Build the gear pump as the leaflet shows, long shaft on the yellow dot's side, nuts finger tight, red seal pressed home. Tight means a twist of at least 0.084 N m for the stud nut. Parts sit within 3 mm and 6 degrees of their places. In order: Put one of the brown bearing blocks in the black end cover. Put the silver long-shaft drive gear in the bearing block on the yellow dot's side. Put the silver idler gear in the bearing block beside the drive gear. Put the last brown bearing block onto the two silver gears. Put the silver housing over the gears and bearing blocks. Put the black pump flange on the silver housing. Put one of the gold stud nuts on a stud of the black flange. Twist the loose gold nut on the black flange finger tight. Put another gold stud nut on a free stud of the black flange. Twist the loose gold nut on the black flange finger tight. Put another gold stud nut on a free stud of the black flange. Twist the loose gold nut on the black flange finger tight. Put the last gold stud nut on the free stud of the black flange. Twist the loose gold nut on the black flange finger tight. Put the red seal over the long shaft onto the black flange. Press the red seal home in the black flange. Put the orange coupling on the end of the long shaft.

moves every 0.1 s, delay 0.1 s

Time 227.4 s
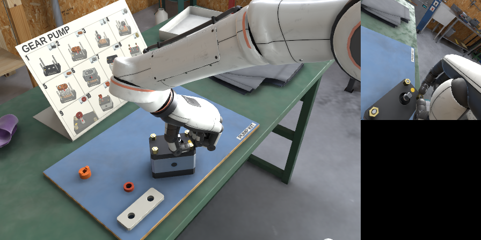C540 R506648402497600501590502544002t521550655i526582658m509564589r486561580l469559572e554534332

Rt501494501i499506499m500499503r500499502l500499502
Rt502490500i499512499m500499508r500500505l500500504
Rt501488501i498513499m500497510r500498505l500499505
Rt501493501m500499510r500497509l500499505
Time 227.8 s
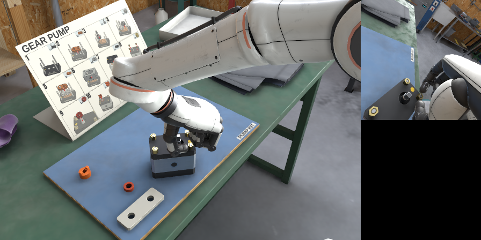C540 R506648402497600501590502544015t523541655i525592657m509562595r486560583l469559576e554534332

Rt501497500i499503500m500500508l502496505
Rt501500499r500499506l502498504
Rr500500503l501498504
Rm500500501r500500502l500500503
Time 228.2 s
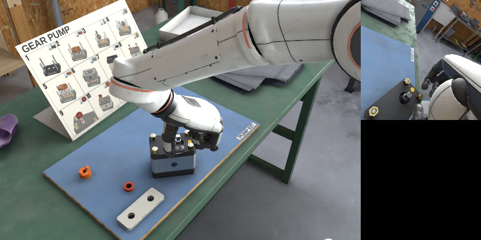C540 R506648402497600501590502544022t524536655i524597656m509562604r486557592l470556582e554534332

hold
Rr500500501
R501498500
R501491500
R499483500
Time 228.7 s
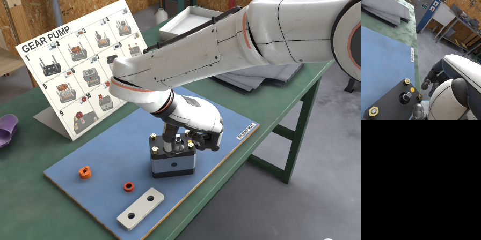C540 R506647402497600501590502544022t524536655i524597656m509562605r486557594l470555584e555533332

R490479497500498500500
R478479492500495500500
R466487486500490500500
R459496483500486500500
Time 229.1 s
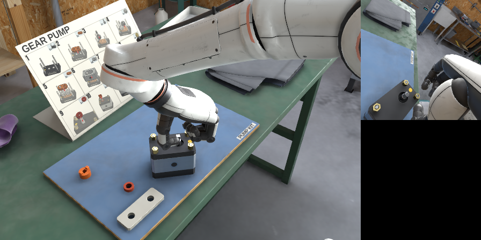C540 R500638400497600501587502549022t524536655i524597656m509562605r486557594l470555584e554533330

R455501483500483500500
R455502483500483501500
R455504483500483501500
R458509484500483501500
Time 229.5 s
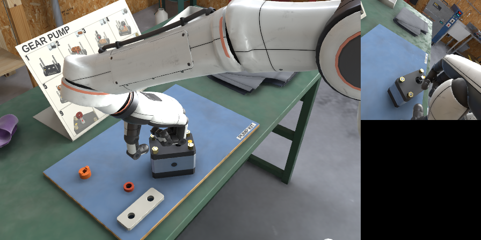C540 R478639392498600500571501571022t524536655i524597656m509562605r486557594l470555584e546536328

R469519488500486502500
R482527493500489502500
R493528497
R500524500
